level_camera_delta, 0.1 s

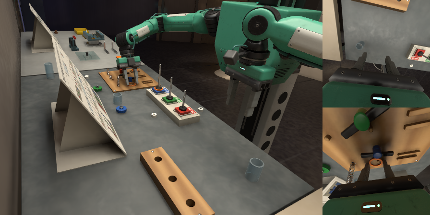R -115 436 1047, 22 89 -40, 88 0 47, 40. L 228 269 532, 0 100 0, -47 0 88, 57. Base. Camera 453, 3 48 88, 100 -7 0

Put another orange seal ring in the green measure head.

R500491501500500500490 L500500500 B500500500
